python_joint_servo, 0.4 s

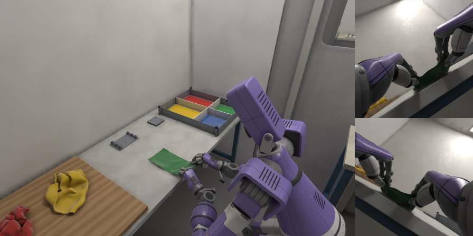R joints 21 15 -26 120 -75 -14 81, 501 -39 838, 86 26 -44, 43 12 90, 0, tips 15 36 125, 21 50 125, 5 49 126, -13 47 122. L joints 54 46 -68 120 -72 -52 106, 510 62 834, 85 -27 -45, -43 14 -89, 0, tips 16 -40 125, 22 -52 126, 4 -51 125, -13 -47 122. Torso joints 334. Base. Camera -26 795 1760, 52 -68 -52, -80 -60 -2
right.servo_j([0.365, 0.257, -0.460, 2.099, -1.313, -0.249, 1.406])
right.gripper.move(0.000)
right.move_thumb(0.015, 0.036, 0.125)
right.move_index(0.021, 0.050, 0.125)
right.move_middle(0.005, 0.049, 0.126)
right.move_ring(-0.013, 0.047, 0.122)
left.servo_j([0.937, 0.799, -1.182, 2.088, -1.258, -0.901, 1.845])
left.gripper.move(0.000)
left.move_thumb(0.016, -0.040, 0.125)
left.move_index(0.022, -0.052, 0.126)
left.move_middle(0.004, -0.051, 0.125)
left.move_ring(-0.013, -0.047, 0.122)
torso.move(0.334)
base.move(0.000, 0.000, 0.000)

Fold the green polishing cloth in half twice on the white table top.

right.servo_j([0.814, 0.539, -0.722, 2.217, -0.430, -0.779, 0.932])
right.move_thumb(0.016, 0.054, 0.119)
right.move_index(0.020, 0.039, 0.122)
right.move_middle(0.004, 0.044, 0.123)
right.move_ring(-0.013, 0.048, 0.122)
left.servo_j([1.203, 0.857, -1.151, 2.187, -0.538, -0.829, 1.452])
left.move_thumb(0.016, -0.050, 0.122)
left.move_index(0.021, -0.046, 0.124)
left.move_middle(0.005, -0.049, 0.125)
